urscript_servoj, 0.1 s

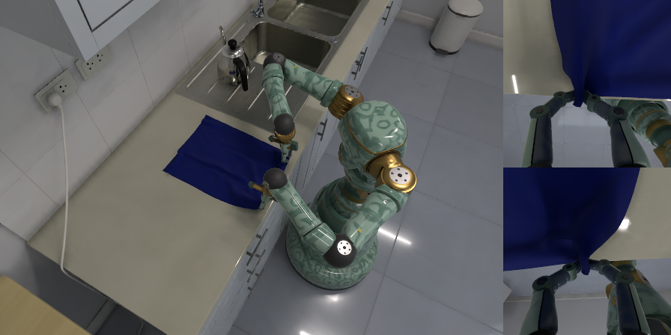R joints 116 48 -100 133 -71 78 38, 288 -85 876, -12 12 -99, -71 -71 0, 0, tips 0 -7 93, 0 2 92. L joints 95 35 -76 107 -94 93 -64, 422 59 880, 12 -12 -99, -71 -71 0, 0, tips 0 -3 94, 0 -12 94. Torso joints 245. Camera 602 538 1869, -15 -53 -84, -96 28 0
servoj([2.0329, 0.8350, -1.7375, 2.3274, -1.2450, 1.3696, 0.6629]) # right
rq_move(255) # right
set_thumb([0.000, -0.007, 0.093]) # right
set_index([0.000, 0.002, 0.092]) # right
servoj([1.6649, 0.6195, -1.3348, 1.8748, -1.6368, 1.6213, -1.1184]) # left
rq_move(255) # left
set_thumb([0.000, -0.003, 0.094]) # left
set_index([0.000, -0.012, 0.094]) # left
set_torso([0.245])

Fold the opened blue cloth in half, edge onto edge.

servoj([2.0491, 0.8328, -1.7218, 2.3246, -1.2172, 1.3835, 0.6648]) # right
set_thumb([0.000, 0.021, 0.068]) # right
set_index([0.000, -0.030, 0.053]) # right
servoj([1.6798, 0.6212, -1.3249, 1.8721, -1.6215, 1.6353, -1.1197]) # left
set_thumb([0.000, -0.030, 0.062]) # left
set_index([0.000, 0.026, 0.053]) # left
